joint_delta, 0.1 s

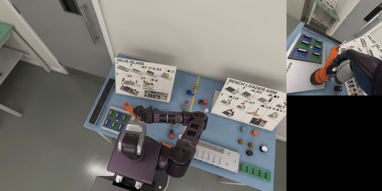R joints 57 22 -98 124 24 -66 54, 318 97 957, 0 1 -100, 56 83 1, 27, tips 12 19 104, 19 58 106, 4 59 106, -9 36 47, -18 35 43. Torso joints 803. Base. Camera -8 -71 2076, 39 14 -91, 27 -96 -3

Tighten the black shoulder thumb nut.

R500501500500501500499506t500496500i500504500m499504500r500500500l500500500 B500500500
